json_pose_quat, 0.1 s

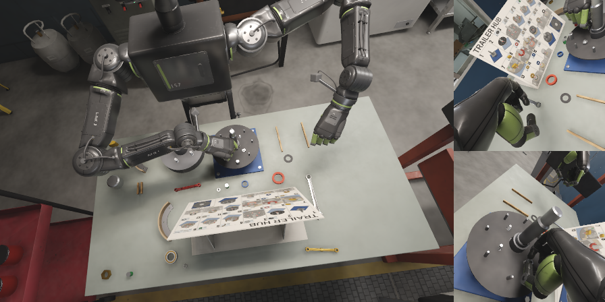R 282 80 938, -2 2 -100, 13 99 2, 2, tips 17 34 106, 19 56 108, 6 45 62, -10 42 56, -22 42 51. L 318 403 1015, 1 1 -100, -76 65 0, 8, tips 18 -30 106, 18 -63 108, 7 -43 74, -10 -40 66, -22 -39 60. Base. Camera 646 126 1761, -41 -5 -91, 13 98 -11
{"right": {"position": [0.282, 0.080, 0.938], "rotation": [0.013, -0.067, -0.998, -0.011], "gripper": 0.002, "thumb": [0.017, 0.034, 0.106], "index": [0.019, 0.056, 0.108], "middle": [0.006, 0.045, 0.062], "ring": [-0.010, 0.042, 0.056], "little": [-0.022, 0.042, 0.051]}, "left": {"position": [0.318, 0.403, 1.015], "rotation": [0.004, -0.419, 0.908, 0.002], "gripper": 0.008, "thumb": [0.018, -0.030, 0.106], "index": [0.018, -0.063, 0.108], "middle": [0.007, -0.043, 0.074], "ring": [-0.010, -0.040, 0.066], "little": [-0.022, -0.039, 0.060]}, "base": [0.000, 0.000, 0.000]}

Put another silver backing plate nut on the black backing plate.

{"right": {"position": [0.281, 0.080, 0.937], "gripper": 0.000, "thumb": [0.018, 0.040, 0.104], "index": [0.020, 0.050, 0.105], "ring": [-0.011, 0.042, 0.056], "little": [-0.021, 0.041, 0.051]}, "left": {"position": [0.318, 0.403, 1.014], "gripper": 0.007, "thumb": [0.018, -0.031, 0.106], "index": [0.018, -0.063, 0.107], "little": [-0.021, -0.039, 0.059]}}
